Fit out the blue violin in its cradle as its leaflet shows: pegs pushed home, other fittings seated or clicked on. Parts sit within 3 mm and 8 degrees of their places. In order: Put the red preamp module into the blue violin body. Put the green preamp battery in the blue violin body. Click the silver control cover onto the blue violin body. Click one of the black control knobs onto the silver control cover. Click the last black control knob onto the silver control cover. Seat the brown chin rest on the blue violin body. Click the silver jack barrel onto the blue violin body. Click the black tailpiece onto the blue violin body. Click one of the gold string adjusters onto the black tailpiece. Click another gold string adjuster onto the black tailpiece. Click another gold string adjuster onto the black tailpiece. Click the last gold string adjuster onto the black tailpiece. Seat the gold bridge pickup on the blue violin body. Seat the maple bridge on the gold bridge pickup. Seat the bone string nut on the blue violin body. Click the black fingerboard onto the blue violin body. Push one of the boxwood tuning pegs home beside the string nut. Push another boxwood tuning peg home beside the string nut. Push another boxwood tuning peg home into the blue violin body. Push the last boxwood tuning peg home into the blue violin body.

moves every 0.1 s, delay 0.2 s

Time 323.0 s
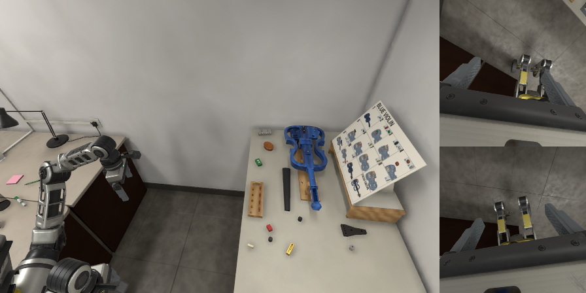C541 R410675291500600500519500402110e390653231 L393667386500600500519500402110e328643392

hold
R500499500 L500499500
R500495500e500495500 L500495500e500495500
R500490500e500490500 L500490500e500490500
R500486500e500486500 L500486500e500485500
R500483500e500482500 L500482500e500482500
R500479500e500479501 L500478500e500480499
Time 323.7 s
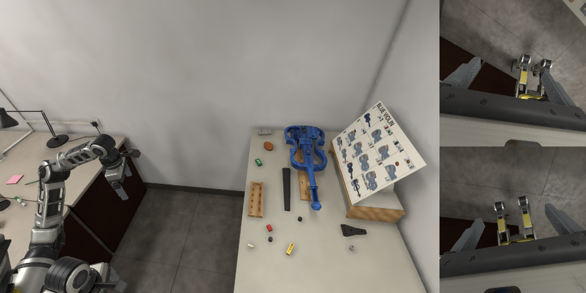C541 R410672291500600500519500402110e389649231 L393663386500600500519500402110e328639391

R500475500e499478502 L500475500e502479498
R500475500e499478502 L500476500e501479498
R500479500e500480501 L500479500e500479499
R500481500e500481500 L500481500e500480500
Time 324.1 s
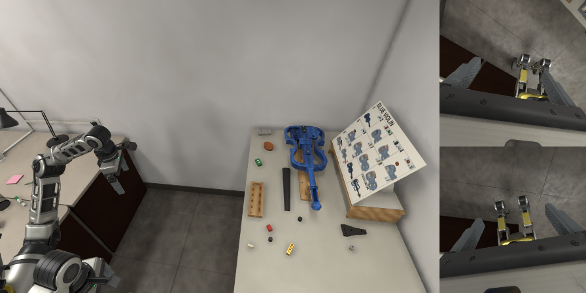C541 R410662291500600500519500402110e389640231 L393653386500600500519500402110e328629391

R500482500e500481499 L500482500e500481501
R500481500e500480500 L500481500e500481501
R500479500e500480500 L500479500e500480500
R500480500e500480500 L500480500e500480500
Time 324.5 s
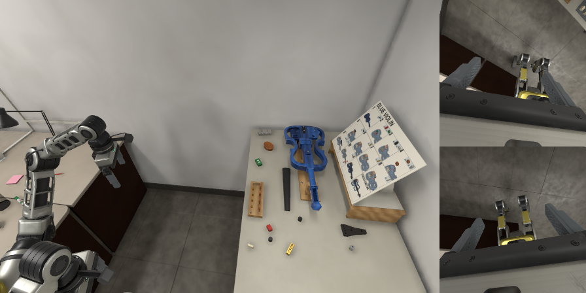C541 R410653291500600500519500402110e389631231 L392644386500600500519500402110e328620391

R500482500e500481499 L500482500e500480501
R500480500e500480500 L500481500e500480500
R500480500e500480500 L500480500e500480500
R500480500e500480500 L500479500e500480500
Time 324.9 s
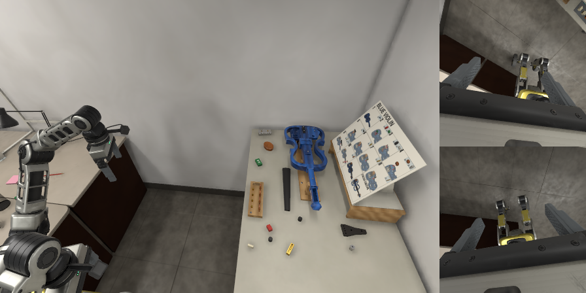C541 R410644291500600500519500402110e389622231 L393636386500600500519500402110e328612391

R500481500e500480500 L500481500e500480500
R500480500e500480500 L500481500e500480500
R500480500e500480500 L500480500e500480500
R500480500e500480500 L500479500e500480500
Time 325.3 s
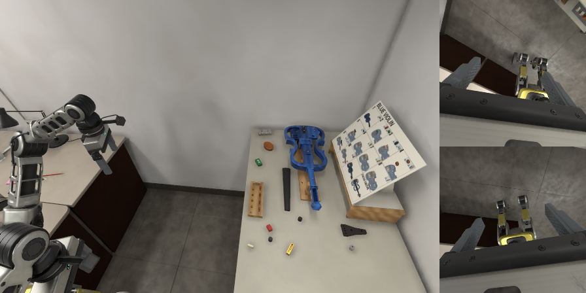C541 R410635291500600500519500402110e389613231 L392627386500600500519500402110e328603391

R500481500e500480500 L500480500e500480500
R500480500e500480500 L500480500e500480500
R500480500e500480500 L500480500e500480500
R500481500e501481500 L500481500e500480501
